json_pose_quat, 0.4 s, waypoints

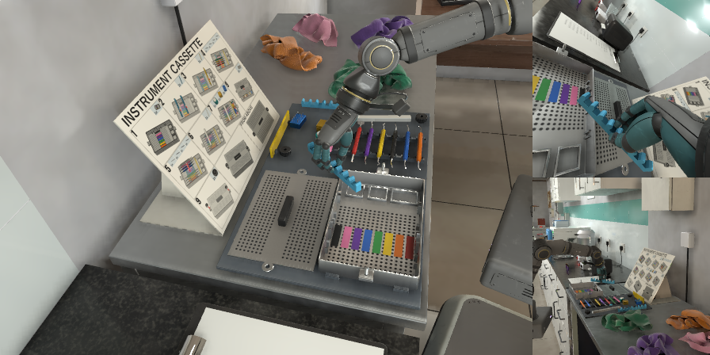R 480 218 97, 0 -1 -100, 43 90 0, 7, tips 13 30 104, 18 49 105, 4 50 105. Base. Camera 189 779 642, 48 -57 -67, -82 -56 -11
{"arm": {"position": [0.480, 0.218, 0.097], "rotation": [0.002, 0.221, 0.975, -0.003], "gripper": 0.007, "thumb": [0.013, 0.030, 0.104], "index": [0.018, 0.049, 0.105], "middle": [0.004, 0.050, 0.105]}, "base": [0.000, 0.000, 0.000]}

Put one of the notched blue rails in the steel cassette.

{"arm": {"position": [0.392, 0.296, 0.102], "rotation": [-0.001, -0.042, 0.999, -0.002], "gripper": 0.000, "thumb": [0.015, 0.047, 0.097], "index": [0.017, 0.038, 0.100], "middle": [0.003, 0.043, 0.102]}}
